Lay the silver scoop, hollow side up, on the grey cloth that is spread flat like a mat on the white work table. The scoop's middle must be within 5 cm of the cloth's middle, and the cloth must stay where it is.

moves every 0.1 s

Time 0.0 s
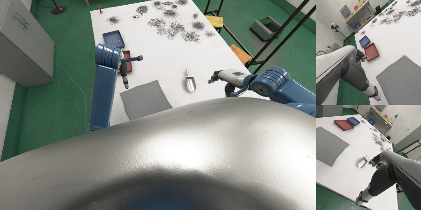C562 R585658349500600500470500595137t521485675i530648677m506649678r482650673l460647646e666596234 L453651375500600500530500405136t521515675i530352677m506351678r482350673l460353646e430658263

R499499499 L499499499
R498503505t500503501i500497501m500496500r500496500l500497501e496512506
R494510515t500507501i500493501m500493500r500493500l500495503e490526514
R491518527t500510501i500490501m500490500r500490500l500493504e492527530
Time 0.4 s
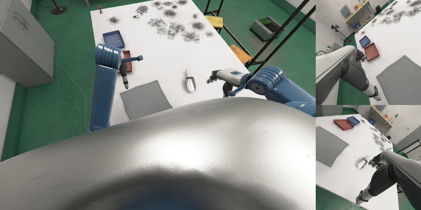C562 R584661353500600499470501595133t521490677i530643678m506644678r482644673l460644648e664601237 L453651375500600500530500405136t521515675i530352677m506351678r482350673l460353646e430658264

R488524537t500511500i500490500m500489500r500490500l500494503
R488525542501498500500t500510500i500490500m500489500r500489500l501494503
R487522543501496500500t500510500i500490500m500489500r500489500l501494503
R488517538502492500500t500510500i500490500m500489500r500489500l500495502
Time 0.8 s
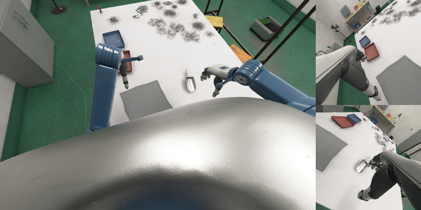C562 R579671370501600498466502594106t521503677i530629678m506630678r482630673l461635652e663607256 L453651375500600500530500405136t521515675i530352677m506351678r482350673l460353646e430657263

R490514532502486501500t500511500i500489500m500489500r500489500l500493503
R492512527502482501500t500511500i500489500m500489500r500489500l500493503
R492512527502481502500t500512500i500489500m500489500r500489500l500491502
R492512528502481502500t500511500i500489500m500489500r500489500l500490501
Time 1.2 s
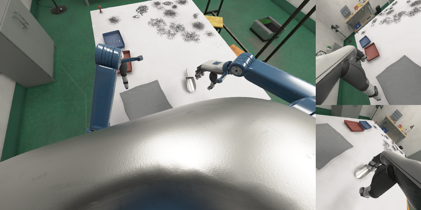C562 R575677382501600499443502582078t521516677i530616678m506616678r482617673l461625655e665599275 L453651375500600500530500405136t521515675i530352677m506351678r482350673l460353646e430658263

R493512529501481502500t500510500i500489500m500489500r500489500l500490500e493501533
R493511529501481502500t500509500i500495500m500495500r500495500l500490500e485516527
R491511528501481502500t500502500i500495500m500495500r500495500l500490500e482520527
R492509528502481501500t500502500m500497500r500497500l500495500e481518529
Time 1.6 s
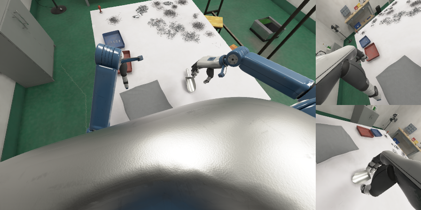C562 R573683394501600498423502564061t521525677i530607678m506608678r482608673l461612655e661602288 L453651375500600500530500405136t521515675i530352677m506351678r482350673l460353646e430658263

R492510528502481501500t500498500i500499500m500499500l500495500
R492510528501481501500t500507499i500496499m500499499
R491510528501481501500t500501500i500499500m500499500l500498500
R491510527501481501500t500501500i500498500m500499500
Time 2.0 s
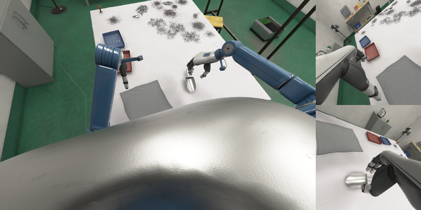C562 R570688406501600499408501540056t521528676i530604678m506606678r482606673l461609655e651610301 L453651374500600500530500405136t521515675i530352677m506351678r482350673l460353646e430658263

R491511527501482501500t500506500i500496500m500497500 L500499498
R492511527501482500500t500501500i500501500m500499500
R491511527501481500500
R491511527501481500500i500503500m500501500
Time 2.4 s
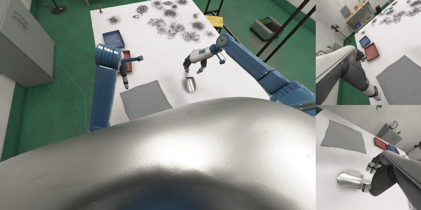C562 R566693417499600500401499513054t521529676i530605678m506604678r482606673l461609655e637617314 L454651374500600500530500405136t521515675i530352677m506351678r482350673l460353646e430658263

R491512527501481499500 L499499499
R492513525501482499500
R493513522500484499500
R495511516500487499500
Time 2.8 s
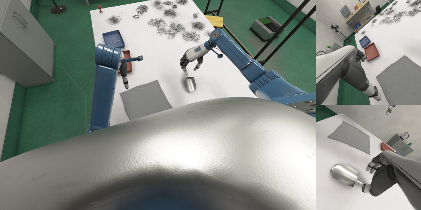C562 R564699427499600499401499489056t521528676i530605678m506605678r482606673l461609655e620619329 L454651374500600500530500405136t521515675i530352677m506351678r482350673l460353646e430658262

R495509511501490499500
R497505505501494499500
hold
hold
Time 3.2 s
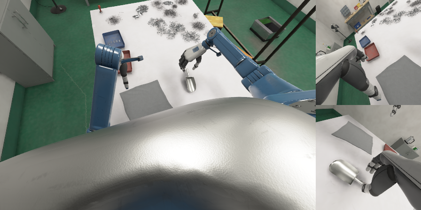C562 R563701430499600500402499481056t521528676i530605678m506605678r482606673l461609655e613619335 L454651374500600500530500405136t521515675i530352677m506351678r482350673l460353646e430658262

hold
hold
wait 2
R499497498
hold
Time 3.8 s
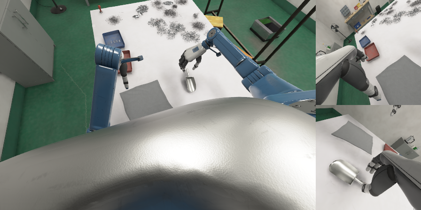C562 R563701430500600500402500481056t521528676i530605678m506605678r482606673l461609655e613619335 L454651374500600500530500405136t521515675i530352677m506351678r482350673l460353646e430658262

hold
hold
R501505500r500499500l500499500
R502513501t500501500i500498500m500499500r500498500l500498500
